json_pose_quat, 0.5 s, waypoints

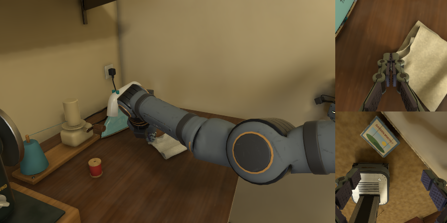R 531 -217 -20, 0 0 -100, 0 -100 0, 106. L 718 402 22, 52 -33 -79, -53 -85 0, 1. Camera 76 600 406, 85 -34 -40, -37 -93 1
{"right": {"position": [0.531, -0.217, -0.020], "rotation": [0.000, -1.000, 0.000, 0.001], "gripper": 0.106}, "left": {"position": [0.718, 0.402, 0.022], "rotation": [0.091, 0.908, -0.262, 0.315], "gripper": 0.001}}

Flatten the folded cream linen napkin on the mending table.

{"right": {"position": [0.532, -0.217, -0.020]}, "left": {"position": [0.719, 0.403, 0.024], "rotation": [0.092, 0.909, -0.263, 0.310], "gripper": 0.005}}
